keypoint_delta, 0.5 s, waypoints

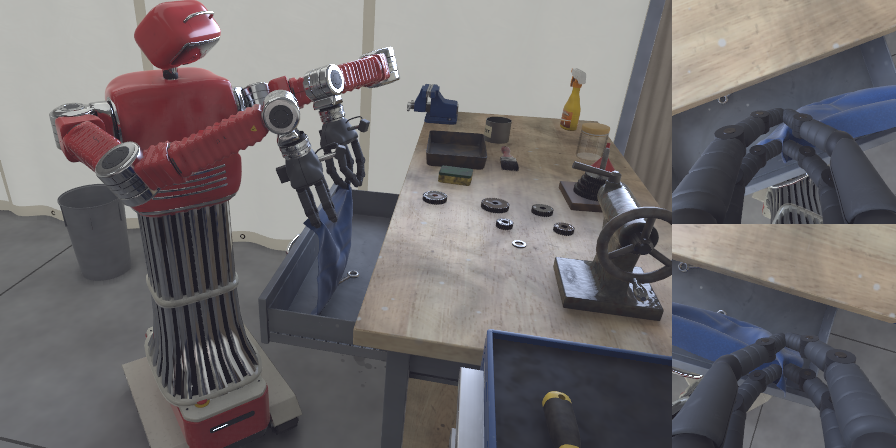R -20 479 982, 34 94 2, 7 0 -100, 0, tips 18 -4 147, 18 6 148, -18 6 148, -18 -10 148. L 40 475 1172, 28 94 -20, -58 0 -81, 0, tips 18 4 148, 18 -6 149, -18 -8 147, -18 6 147. Camera 744, 0 45 89, 100 -1 0

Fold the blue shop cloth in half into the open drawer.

R484487503t500517491i500475486m500476487r500525488 L480489505498499497504499504t500482490i500528484m500524487r500476486
